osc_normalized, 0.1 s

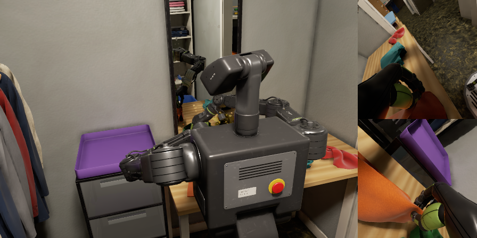R 642 -44 928, 24 -2 -97, 11 99 0, 6, tips 16 40 122, 20 61 125, 4 60 125, -13 56 122, -27 58 109. L 294 -62 916, 0 1 -100, -1 100 1, 0, tips 10 -44 122, 24 -50 124, 4 -59 126, -13 -50 122, -28 -52 109. Base. Camera -597 308 1580, 90 -18 -40, -22 -97 -6

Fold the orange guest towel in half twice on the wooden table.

[-0.001, -0.013, -0.001, 0.000, 0.000, 0.000, 1.00, 0.000, 0.000, 0.000, 0.000, 0.000, 0.000, 0.000, 0.000, 0.000, 0.000, 0.000, 0.000, 0.000, 0.000, 0.000, -0.002, -0.038, -0.026, 0.021, 0.001, 0.007, 1.00, 0.000, 0.000, 0.000, 0.000, 0.000, 0.000, 0.000, 0.000, 0.000, 0.000, 0.000, 0.000, 0.000, 0.000, 0.000, 0.000, 0.000, 0.000]
